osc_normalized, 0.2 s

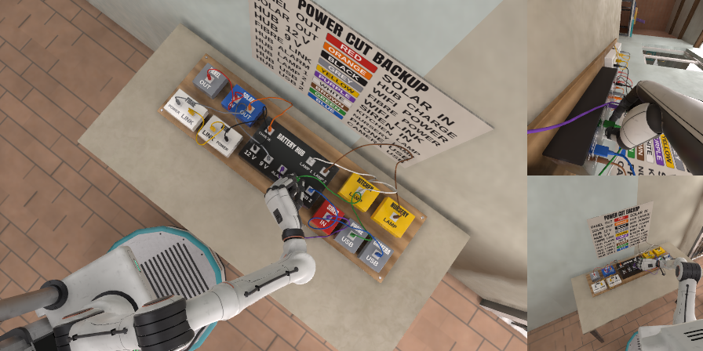R 763 84 105, 79 37 -49, -37 92 10, 1, tips 23 49 176, 25 80 178, 9 64 89, -15 61 79, -31 59 72. Base. Camera 592 -3 1277, 7 13 -99, 86 -51 0

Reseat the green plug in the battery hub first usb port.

[0.000, -0.003, -0.005, 0.000, 0.000, 0.000, 1.00, 0.000, 0.000, 0.000, 0.000, 0.000, 0.000, 0.000, 0.000, 0.000, 0.000, 0.000, 0.000, 0.000, 0.000, 0.000, 0.000, 0.000, 0.000]
